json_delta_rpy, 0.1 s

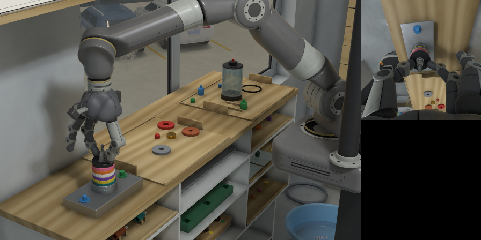R 455 535 132, 1 -1 -100, 99 -11 1, 31, tips 0 -27 176, 30 94 176, 0 27 178, -30 94 176. Base. Camera -487 1555 812, 52 -76 -39, -82 -57 1

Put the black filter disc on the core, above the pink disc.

{"arm": {"grip": 0.11, "index": {"index_x": 0.0, "index_y": 1.9, "index_z": -0.9}, "ring": {"ring_x": 0.0, "ring_y": 2.9, "ring_z": -0.9}}}
